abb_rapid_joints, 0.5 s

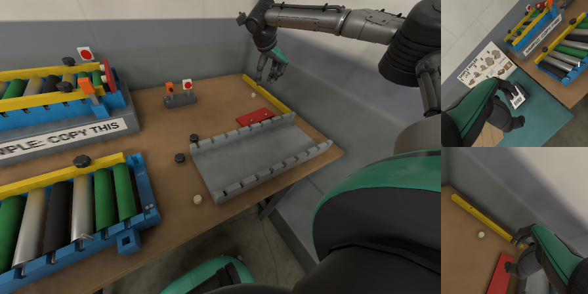R joints -49 127 53 76 74 -93 105, 577 -481 979, -1 0 -100, 4 -100 0, 42, tips 15 18 124, 24 75 125, 6 75 125, -10 40 66, -22 39 60. L joints 141 123 -85 108 97 -100 -23, 275 559 1063, 1 0 -100, -98 19 -1, 46, tips 15 -16 124, 24 -78 126, 7 -77 125, -10 -40 66, -22 -39 59. Torso joints 205. Base. Head -28 40. Camera 149 -40 1250, 55 -36 -75, -46 -88 8
T_ROB_R: MoveAbsJ [-49.5,126.9,52.8,76.2,74.4,-92.8,104.8], vmax, fine, tool0;
T_ROB_R: g_MoveTo 42.0;
T_ROB_R: Set_thumb [15.1,18.2,124.3];
T_ROB_R: Set_index [23.8,75.2,125.4];
T_ROB_R: Set_middle [6.0,75.4,124.9];
T_ROB_R: Set_ring [-10.3,39.8,65.8];
T_ROB_R: Set_little [-21.7,38.9,59.9];
T_ROB_L: MoveAbsJ [141.5,122.7,-85.5,107.9,96.9,-100.4,-22.6], vmax, fine, tool0;
T_ROB_L: g_MoveTo 46.1;
T_ROB_L: Set_thumb [15.2,-16.3,124.3];
T_ROB_L: Set_index [24.4,-77.7,125.8];
T_ROB_L: Set_middle [6.5,-77.0,125.1];
T_ROB_L: Set_ring [-9.7,-40.0,66.0];
T_ROB_L: Set_little [-21.6,-38.7,59.3];
Set_torso [205.1];
Set_base [0.0,0.0,0.0];
Set_head [-28.1,40.0];

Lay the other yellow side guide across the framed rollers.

T_ROB_R: MoveAbsJ [-49.1,126.6,52.7,76.9,74.3,-93.1,105.0], vmax, fine, tool0;
T_ROB_R: g_MoveTo 42.3;
T_ROB_R: Set_thumb [14.4,18.5,124.1];
T_ROB_R: Set_index [23.7,75.2,125.2];
T_ROB_R: Set_middle [6.0,74.6,124.8];
T_ROB_R: Set_ring [-10.4,39.9,65.6];
T_ROB_R: Set_little [-21.1,38.8,59.4];
T_ROB_L: MoveAbsJ [141.5,123.0,-85.3,107.9,97.0,-100.6,-22.9], vmax, fine, tool0;
T_ROB_L: g_MoveTo 45.8;
T_ROB_L: Set_thumb [15.4,-16.9,124.3];
T_ROB_L: Set_index [24.4,-77.8,125.8];
T_ROB_L: Set_middle [6.5,-76.9,125.1];
T_ROB_L: Set_ring [-9.7,-40.0,65.9];
T_ROB_L: Set_little [-21.3,-38.8,58.6];
Set_base [58.1,-19.5,0.1];
